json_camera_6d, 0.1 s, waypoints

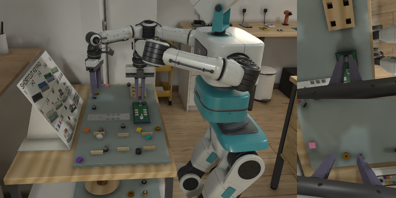R -267 -53 1553, -1 90 43, -18 42 -89, 66. L -41 0 1431, -1 91 42, 100 -2 7, 13. Base. Camera 653, 1 -91 -42
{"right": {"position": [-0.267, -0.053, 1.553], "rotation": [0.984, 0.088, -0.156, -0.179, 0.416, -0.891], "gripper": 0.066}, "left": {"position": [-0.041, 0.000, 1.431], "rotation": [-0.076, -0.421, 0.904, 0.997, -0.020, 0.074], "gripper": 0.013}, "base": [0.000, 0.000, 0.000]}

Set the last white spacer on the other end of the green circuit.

{"right": {"position": [-0.267, -0.053, 1.553], "rotation": [0.984, 0.088, -0.156, -0.179, 0.416, -0.891], "gripper": 0.066}, "left": {"position": [-0.041, 0.000, 1.431], "rotation": [-0.082, -0.422, 0.903, 0.997, -0.027, 0.078], "gripper": 0.009}, "base": [0.000, 0.000, 0.001]}
